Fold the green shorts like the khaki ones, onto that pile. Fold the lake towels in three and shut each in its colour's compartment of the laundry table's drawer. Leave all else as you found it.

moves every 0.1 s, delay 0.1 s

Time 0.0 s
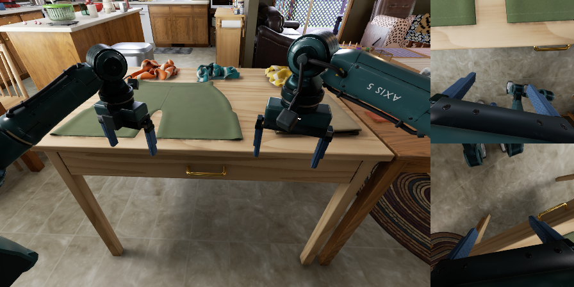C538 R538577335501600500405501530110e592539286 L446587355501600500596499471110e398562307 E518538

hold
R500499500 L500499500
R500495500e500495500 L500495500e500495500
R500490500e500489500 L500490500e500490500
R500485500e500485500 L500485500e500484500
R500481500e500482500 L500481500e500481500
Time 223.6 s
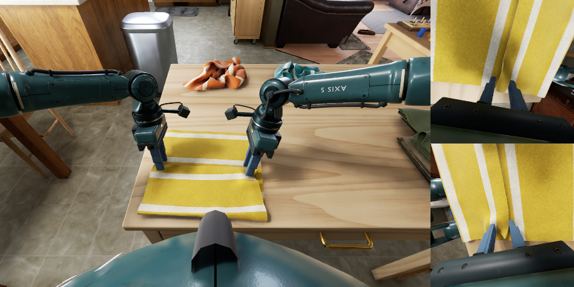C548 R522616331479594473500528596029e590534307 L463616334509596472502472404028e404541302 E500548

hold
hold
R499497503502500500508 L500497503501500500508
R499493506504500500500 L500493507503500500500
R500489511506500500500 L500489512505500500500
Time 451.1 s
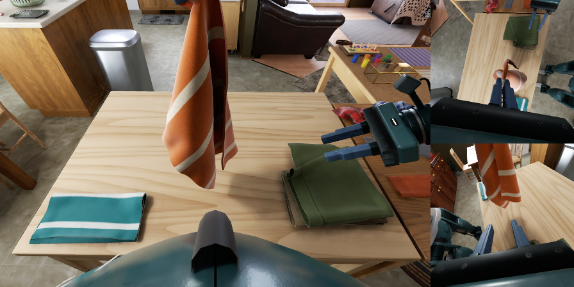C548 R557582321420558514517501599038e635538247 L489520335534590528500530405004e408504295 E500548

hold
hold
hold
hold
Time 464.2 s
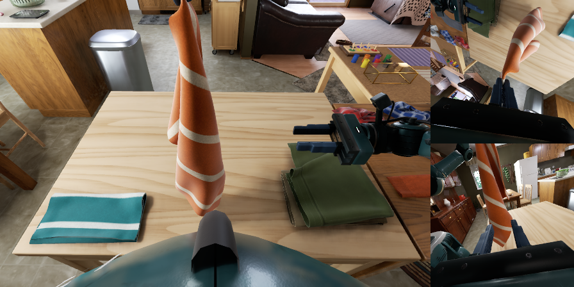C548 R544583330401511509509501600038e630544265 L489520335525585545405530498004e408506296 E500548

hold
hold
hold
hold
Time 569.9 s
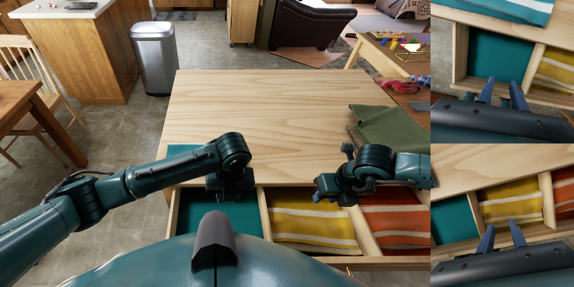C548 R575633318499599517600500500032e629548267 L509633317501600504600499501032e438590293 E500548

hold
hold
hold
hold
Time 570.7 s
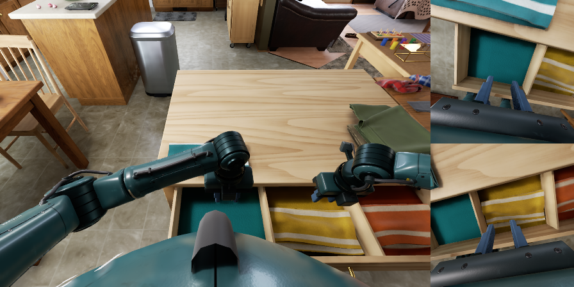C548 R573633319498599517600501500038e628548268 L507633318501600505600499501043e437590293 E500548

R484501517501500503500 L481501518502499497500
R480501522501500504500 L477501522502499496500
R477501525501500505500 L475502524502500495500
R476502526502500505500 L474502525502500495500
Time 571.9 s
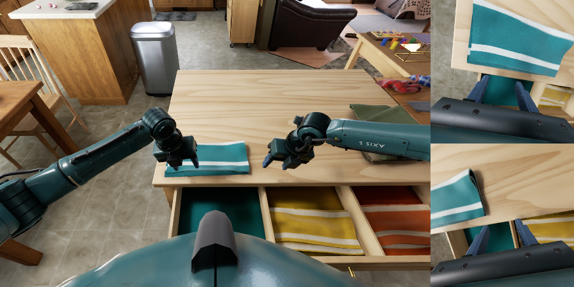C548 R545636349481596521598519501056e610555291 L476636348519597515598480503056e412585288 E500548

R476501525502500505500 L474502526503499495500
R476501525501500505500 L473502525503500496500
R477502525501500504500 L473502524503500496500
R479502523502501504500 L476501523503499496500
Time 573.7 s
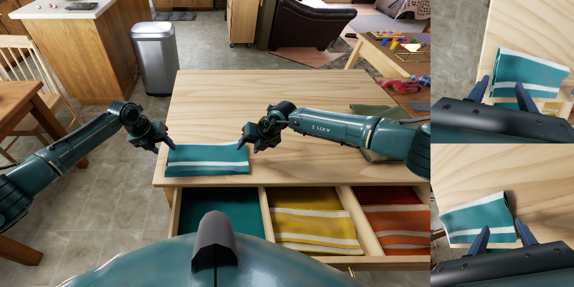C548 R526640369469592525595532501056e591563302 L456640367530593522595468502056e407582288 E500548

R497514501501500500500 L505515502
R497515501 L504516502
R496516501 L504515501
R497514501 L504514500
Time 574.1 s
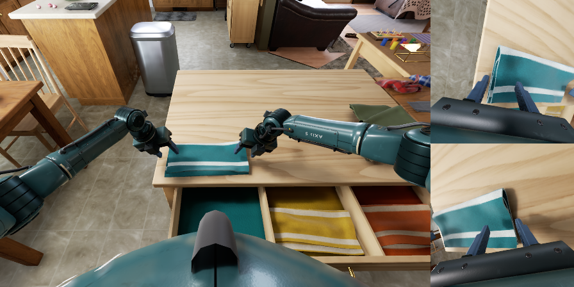C548 R525646369469592525595532501056e588566302 L459646368531593522595468502056e410584289 E500548

R498512501 L504512501
R498508501 L503509501
R498506500 L501507501
hold
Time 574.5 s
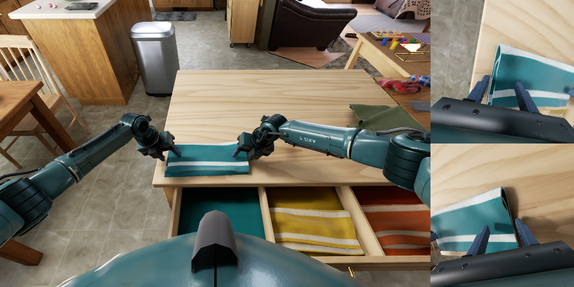C548 R524651370469592525595532501056e585569303 L460651368530593522595468502056e413586289 E500548

hold
hold
R500501500 L501500500
R500502501 L501502501
R499503501 L501503501
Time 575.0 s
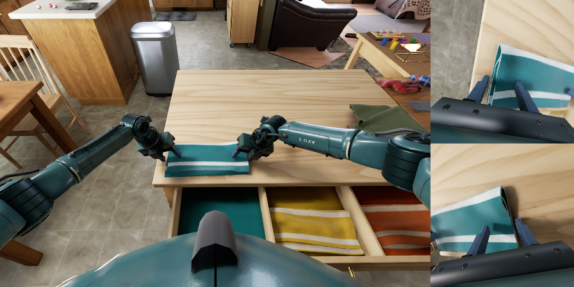C548 R524651369469592525595532501056e584570303 L460652368530593522595468502056e414586289 E500548

R499503501 L501503501
R499503501 L501504501
R499503501 L501504501
R498504501 L501504501
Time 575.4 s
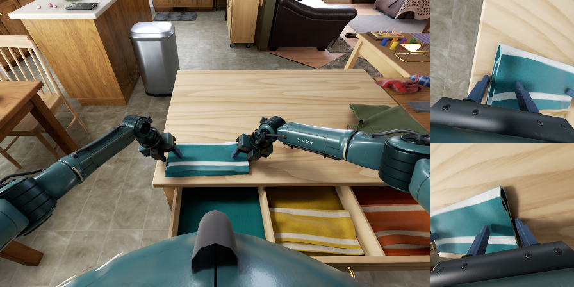C548 R523652370469592525595532501056e583570303 L460653369530593522595468502056e415586290 E500548

L501504501500500499500
hold
R499503501
R498503501500500501495 L502504500500500499494
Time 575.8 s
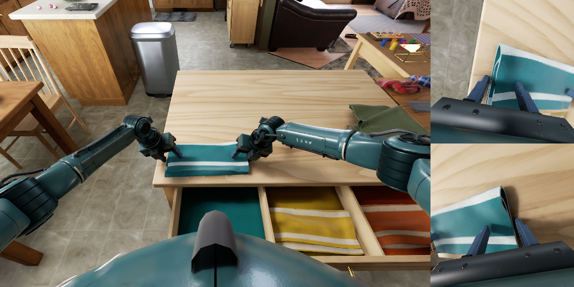C548 R523653370470592525595531501056e582570303 L460653369530593522595468502056e415586290 E500548

R497503501
R496503501500499501489 L504504500500500499491
R495503501 L505503500
R495502500501500502483 L505502501500500499494
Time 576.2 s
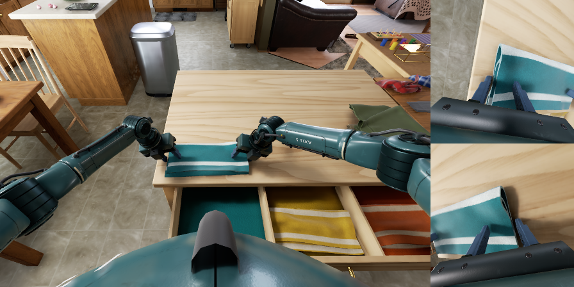C548 R523653370470592525595530501056e582570303 L460653369530593522595469503045e415586290 E500548

R494502500 L505502501
R497502500500500501482 L503502501501500499492
R497501501 L504502501
R498500501500500501492 L502501500500500500496
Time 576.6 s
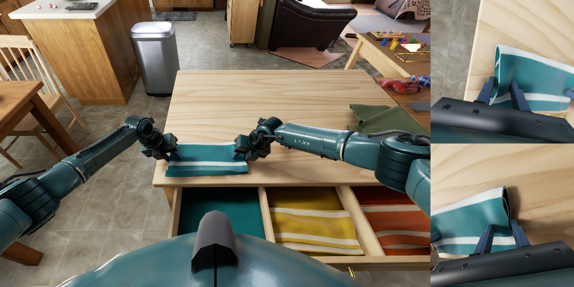C548 R522653370469592525595532501034e582571303 L462654369531593522595468503031e416587290 E500548

R497501500 L503501500
R497502500500500500495 L503501501500500500493
R496503501 L503502501
R496504501500500500494 L501503501500500500494
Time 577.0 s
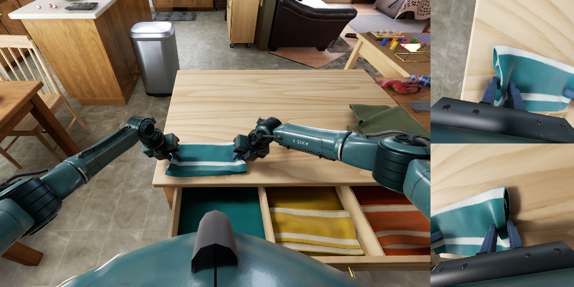C548 R520653370469592525595532501021e580571303 L464654369531592522595468503021e417587290 E500548

R497503501 L502502500
R498502500500500500493 L501503500500500501493
R497502500 L502504500
R497503500500500500493 L502503500500500500494
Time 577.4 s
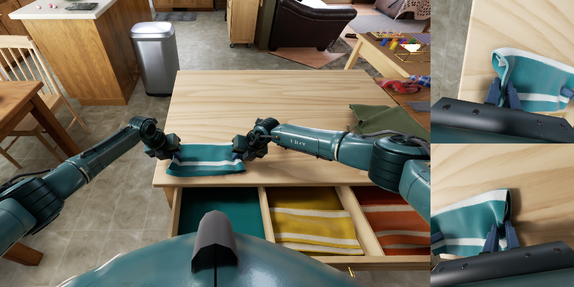C548 R519654370468591526595532501015e579571303 L465654369531592523595468502013e417587290 E500548

R497503500 L502503500
R497504500499500500494 L503504500499500500494
R497504500499500500494 L503503500499500501494
R499505499 L502503500500500501495
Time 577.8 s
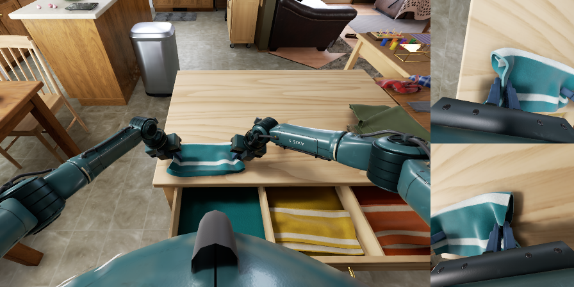C548 R518653371468591526594533501006e578572304 L466654370531592522594467502010e418587291 E500548

L502504500
hold
R499504499500500499490
hold
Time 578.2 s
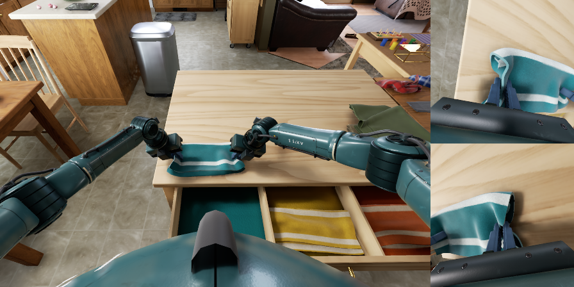C548 R518653371468591526594533501006e578572304 L466654370531592523595468502011e418587291 E500548

R500505499
hold
hold
L500505500
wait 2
R500503499 L501502500499500501500
R501501498499499499500 L500500499
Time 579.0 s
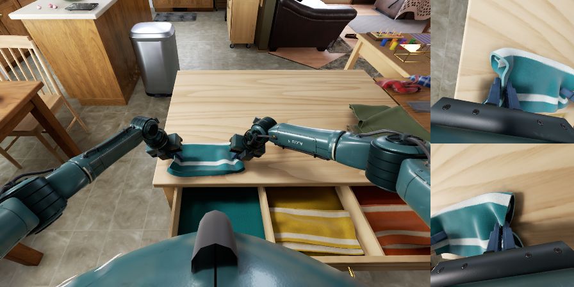C548 R518653371469591526595532501005e578571304 L466654370531592523595468502010e419587291 E500548

R501498499499499498500 L500497499499501502500
R501494499499500497500 L499493499499501503500
R501490499499500497500 L499489500499500503500
R502488500499500497500 L499488500499500503500
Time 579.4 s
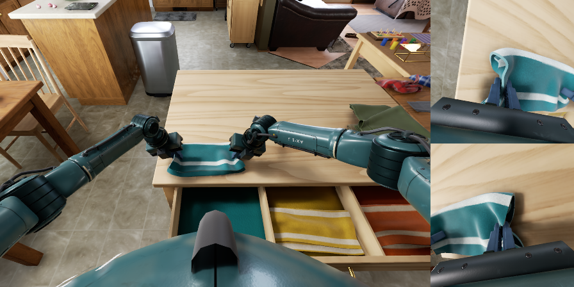C548 R518652370470592525595530502005e579570304 L466652369529593521595470502010e418586291 E500548

R502487500499499497500 L500487499498501504500
R500487499499499497500 L500487499
R500488499499500497500 L500488500499501503500
R501490500499500497500 L498490500499500503500
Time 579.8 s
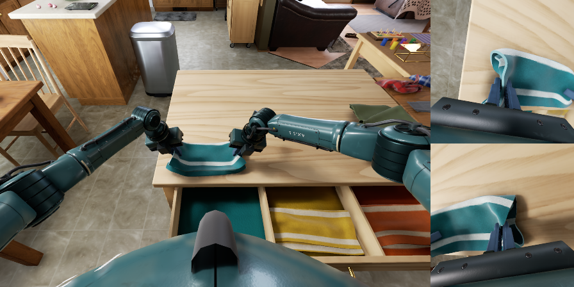C548 R518646370474594524596526502005e580566305 L466647369526595519596474502010e417584292 E500548

R501493500 L500492500499500502500
R500495500 L500495500499501502500
R500497500500500499500 L500497500
hold
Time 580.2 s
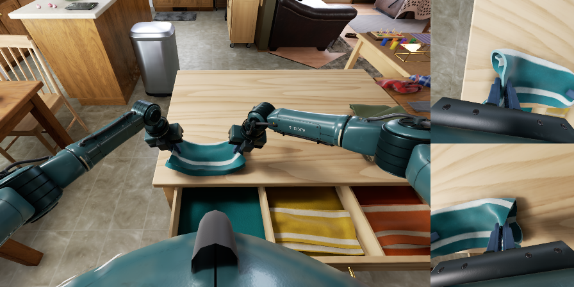C548 R518643370476594523597524502005e580564306 L466643369523596518597476502010e417583294 E500548

R500500500
hold
hold
R500496500500500499500 L499496500500500501500
R500491500500500498500 L499491499500500502500
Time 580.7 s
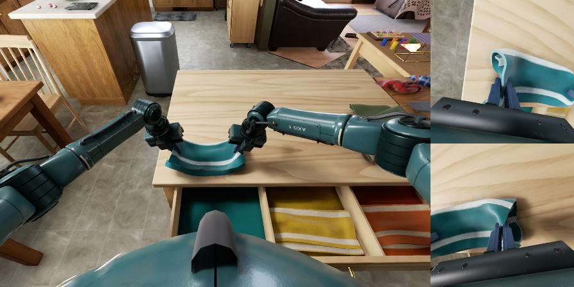C548 R518642370477595523597523502005e580564306 L466643369522596517597477502010e417582294 E500548

R501484499500500497500 L499485498499500503500
R501481498499500496500 L499481497498500504500
R501479496499500495500 L499479496499500505500
R500480493499501495500 L500481493499500505500
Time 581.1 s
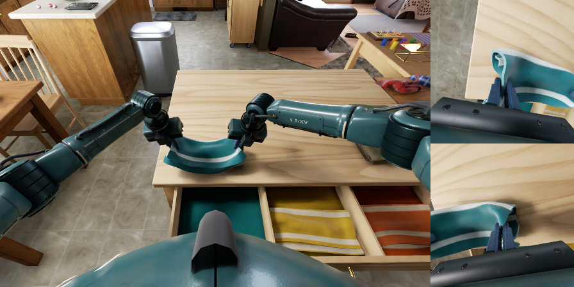C548 R518636369481596522598519502005e581560307 L465636368518597516598481502010e416580295 E500548

R501484491500501495500 L500485490498500504500
R501489489499500496500 L501489488497501504500
R502493483499500496500 L501493483497501504500
R503495478499500496500 L502495479498500504500
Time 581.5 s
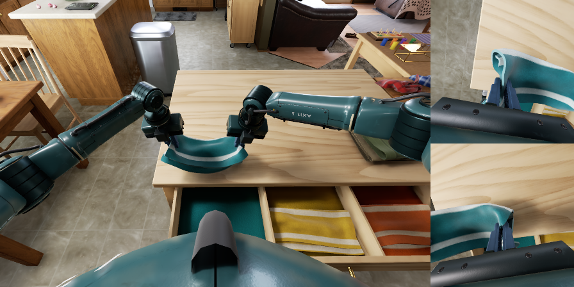C548 R519629365487597522599513501005e582556308 L466630363513598513599487502010e415578295 E500548

R504496474499500497500 L503496474498500503500
R505497473499500497500 L504496473498500503500e490501495
R505498474499500497500 L504499474497500503500
R505499475499500497500 L505500475497501503500
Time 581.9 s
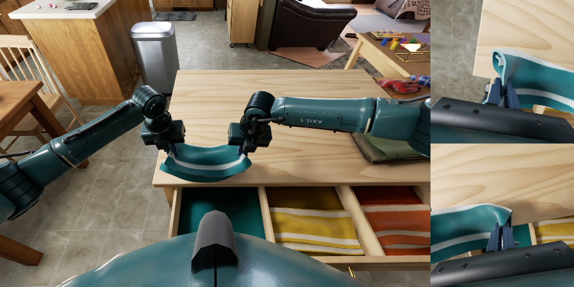C548 R521627354491597521600509501005e588553307 L467628352509599511600491503010e411579293 E500548

R505500476499500497500e508495497 L505501475498501503500
R506501476499500497500e508495497 L506501476499500503500
R506502476499500497500 L506501477499500503500
R507502477499500497500 L506501476498500503500
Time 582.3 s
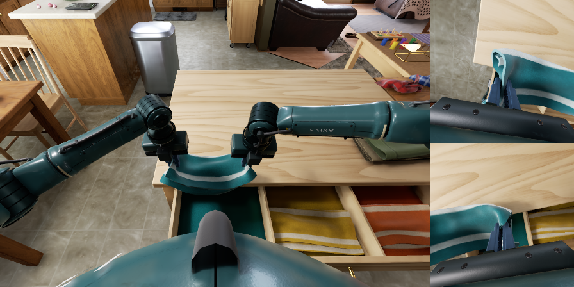C548 R523627343495598520600505501005e592552305 L470628342505599509600495503010e409581291 E500548

R507502476 L507501477
R508502476499500498500 L508502477499500502500
R508503477499500497500 L508503477499500503500
R508504479 L508504478498500503500
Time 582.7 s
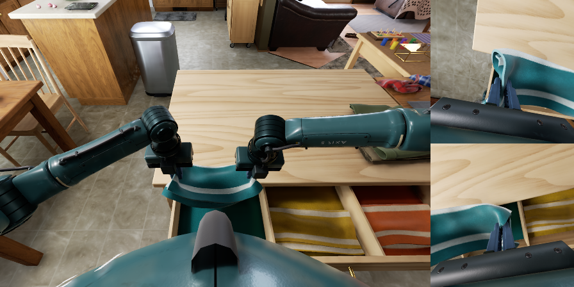C548 R526628333498598519600502501005e596552303 L473629332502600507600497503010e409583289 E500548

R508506478499500498500 L508506479
R510508478 L509508478
R510511479499500499500 L509511478499501501500
R509514480e509505493 L509514480
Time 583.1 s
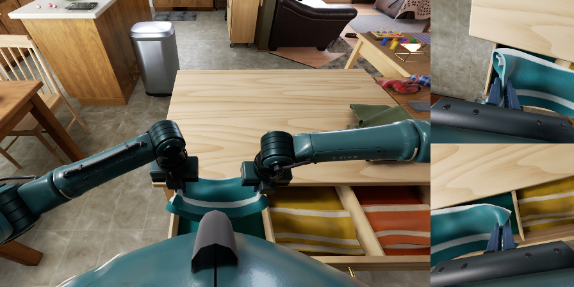C548 R530631324499598518600500501005e600553300 L477632322501600506600499503010e410586287 E500548

R506517485e504505496 L506517485499500500500
R503517490499500499500 L503518489499500500500
R501518493 L500519494
R501517496 L500518497
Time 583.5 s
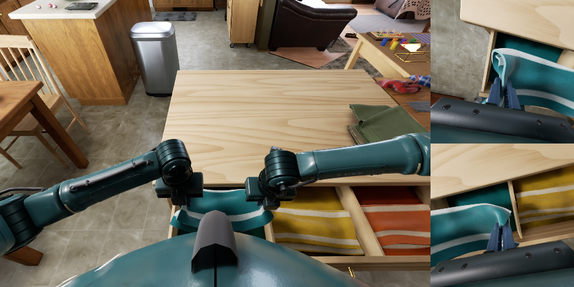C548 R532639318500599517600500501005e602556298 L479639316501600504600499503010e411590284 E500548

R500515498500500500500 L500515498
R500511500 L500510499
L499505500
R500501500
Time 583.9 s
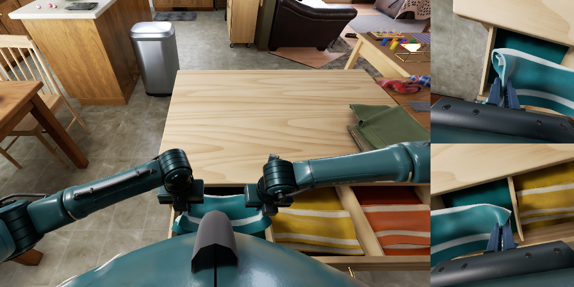C548 R533644317500599517600500501005e601560297 L479645316501600504600499503010e411592282 E500548

hold
hold
L500500500
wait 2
R500503500 L500502500
R500506500 L500505500
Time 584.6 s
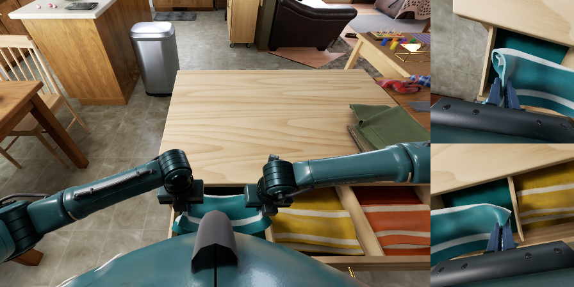C548 R532644317500599517600500502005e601560297 L479645316501600504600499503010e411592281 E500548

R501509501 L500508500
R501512501 L500511500
R500515501 L500514500
R500517500 L500516500
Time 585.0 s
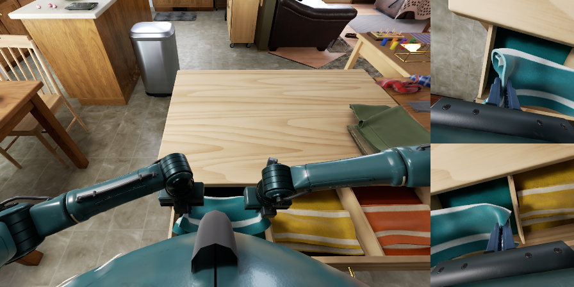C548 R532649317500599517600500502005e600562297 L479649316501600504600499503010e411593281 E500548

R500518501501500500500 L500516500
R500518500e495508500 L500516500
R500517501e495507501 L500516501
R500517501e495508500 L500516501e502502500
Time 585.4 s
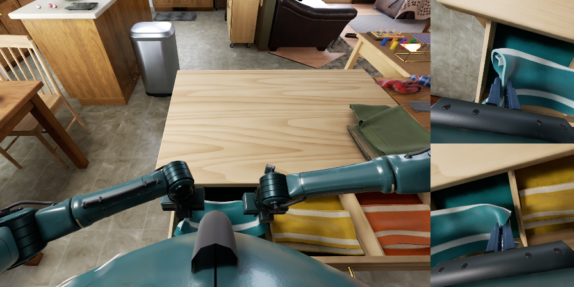C548 R532656318499598518600501502005e598566297 L479656316501600504600499503010e412594279 E500548

R500518500e495509499 L500516500
R501517500e495508499 L500515500
R501518499e494509499 L500516500
R500518500 L500517500
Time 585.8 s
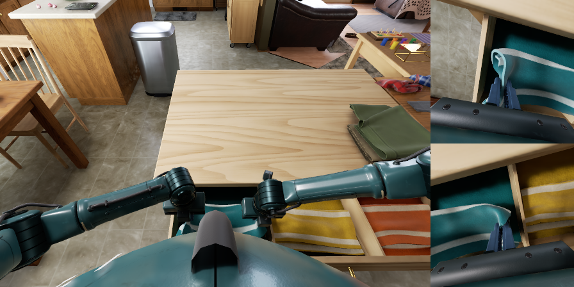C548 R533664318499598517600501502005e596570297 L479663316501600504600499503010e414596279 E500548

R500517500 L500517500
R501517500 L500516500
R501518500 L499516500
R500518500 L499516500
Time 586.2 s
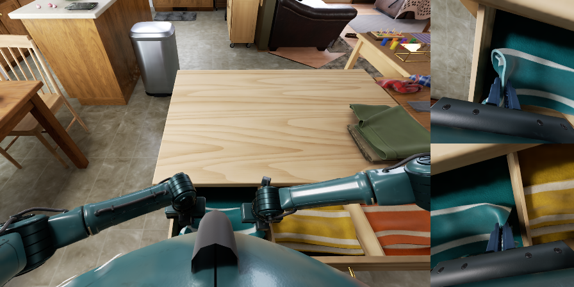C548 R533672318499598517600500502005e593574296 L479671316501600504600499503010e416597278 E500548

R500517500 L498516500
R501517500 L498516500
R501516500 L499515500
R500513499 L499513500
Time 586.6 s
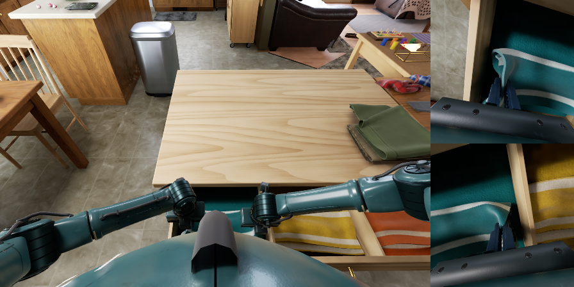C548 R533680318499598517600500501005e591578294 L479678316501600504600499503010e418599276 E500548

R500510500 L499510500
R501507500 L499507500
Re497499502
R500501500
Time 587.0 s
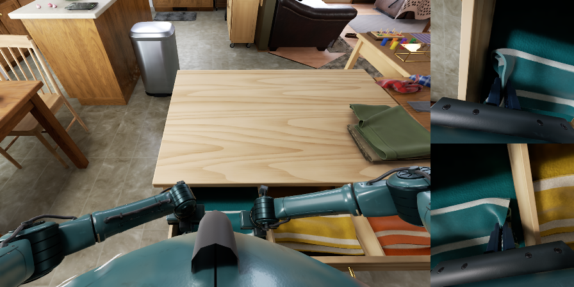C548 R533684318499598517600501502005e589581294 L478682316501600504600499503010e419600276 E500548

hold
hold
hold
R500500500500500500528 L500500500500500500523
hold
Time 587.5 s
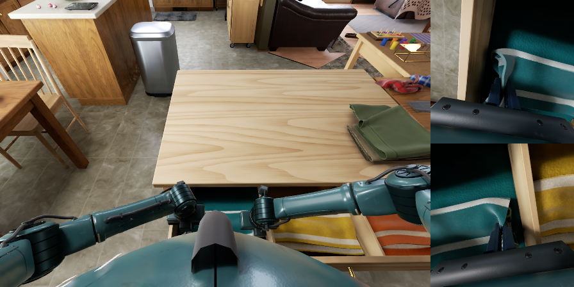C548 R533684318499598518600501502005e589581294 L478682316501600504600499503010e419600276 E500548

hold
hold
hold
hold
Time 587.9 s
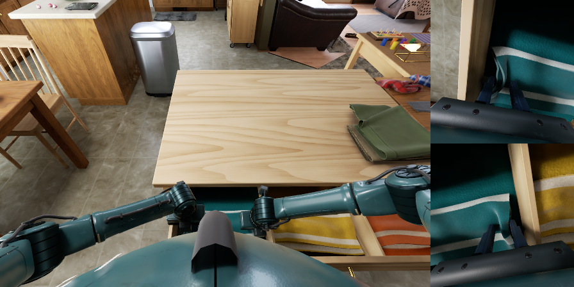C548 R533684318499598518600501502033e589581294 L478682316501600504600499503033e419600276 E500548

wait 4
R501497500 L500497499
R501493500 L499494499
R502489500 L498490500
R502486500 L498486500
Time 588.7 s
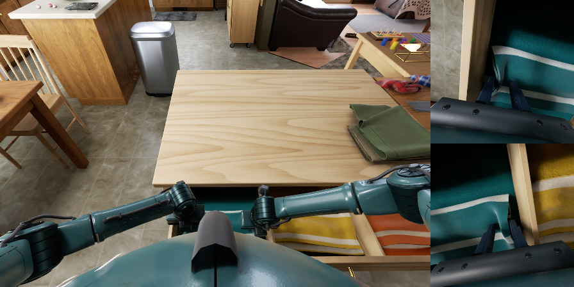C548 R533682318499598518600501502033e589580294 L478680316501600504600499503033e419600276 E500548

R503482500 L497484500
R502479500 L497482500
R502479499 L498481500e491493505
R502479500 L498480500
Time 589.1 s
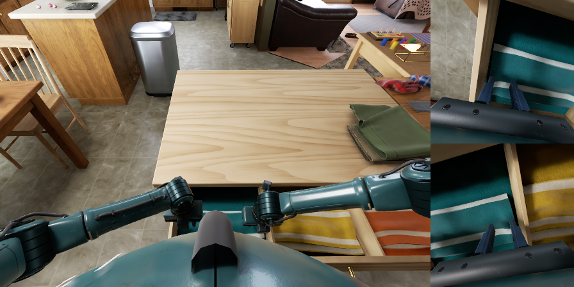C548 R534675318499598518600501502033e593576294 L477674316501600504600499503033e415598276 E500548

R502480500e507487503 L499480500
R501479501 L499480500
R502480500 L498480500
R502480500 L498480500
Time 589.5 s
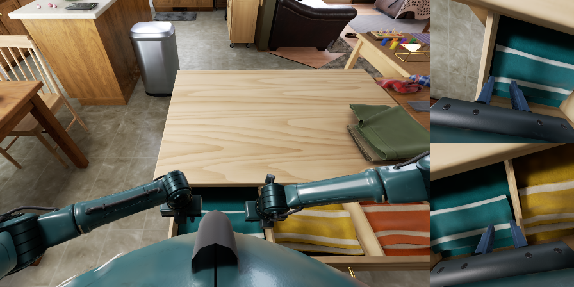C548 R535666318499598518600501502033e597570295 L476665316501600504600499503033e412596278 E500548

R502479499 L498480500
R503479499 L498481499
R503480499 L498481498
R504481498 L497481498
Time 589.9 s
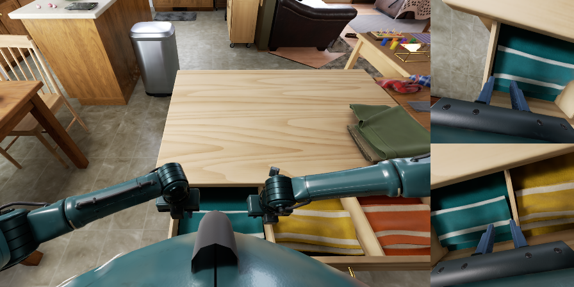C548 R536657317499598518600501502033e601566295 L475656316501600504600499503033e409593278 E500548

R505480497e508487499 L496481497
R505480496e508486499 L496481496
R505480495 L497481495
R506481495499501500500 L497482495
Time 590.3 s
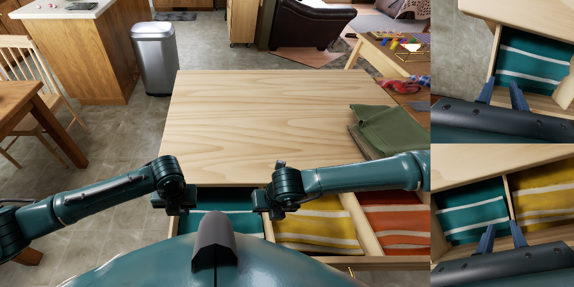C548 R538648316499598518600501502033e605561294 L474648314501600504600499503033e407591279 E500548

R506483496 L497484495
R505485496 L497486496
R504489497 L498489497
R503492498 L498492498
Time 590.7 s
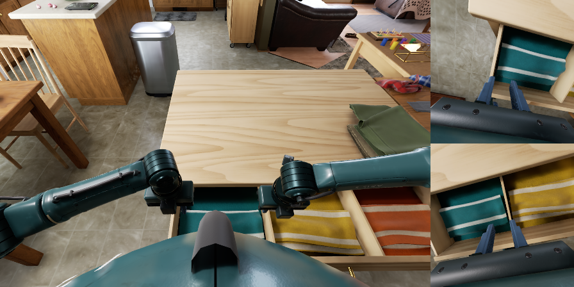C548 R540640314499599517600501501033e609556292 L473640312501600504600499503033e404589279 E500548

R501496498
L500499500
hold
hold
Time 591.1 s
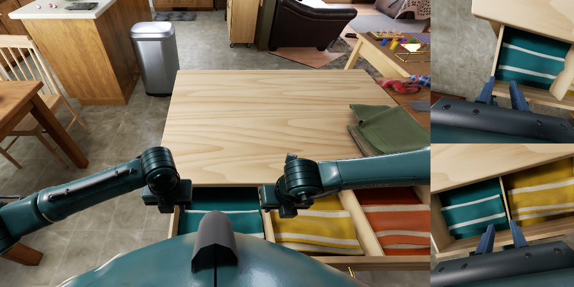C548 R541638313499599517600501501033e610555292 L472639312501600504600499503033e404589279 E500548

R505500497 L498500499500500500540
R510500494 L496499498500500500540
R517501489499500500500 L494498497500500500540
R522501485498500500500 L492497496500500500540
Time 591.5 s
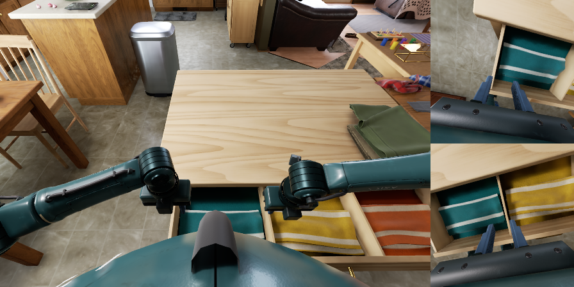C548 R544638312499599517600501501033e612555290 L471638311501600504600499503046e403589279 E500548

R527501481497500500500e521491478 L490497496500500500540
R529502479497499500500 L489497495500501500540
R529503479497500500500 L488498494500501500540
R528504479497500500500 L488498494499500500532
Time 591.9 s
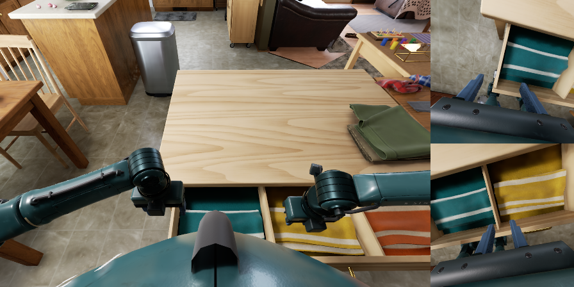C548 R556639304499599513600501501033e620552281 L467637309501600504600499502082e399587277 E500548

R527504479497500500500 L488497495
R526505479497500500500 L489497495500500500500
R524506478497500499500 L488497494
R522507479497500499500 L488497494
